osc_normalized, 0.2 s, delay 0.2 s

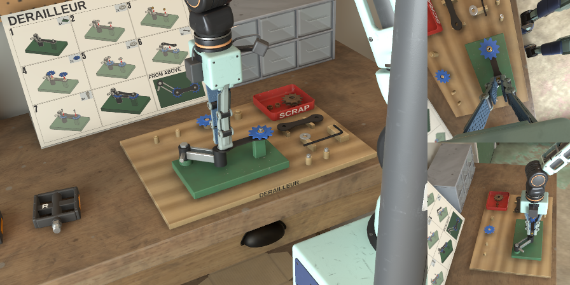R 439 118 981, 0 0 -100, -100 0 0, 12. Base. Camera -425 452 1555, 79 -29 -53, -40 -91 -9

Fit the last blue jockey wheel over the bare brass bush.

[0.000, 0.000, 0.000, 0.000, 0.000, 0.000, 0.67, 0.000, 0.000, 0.000]
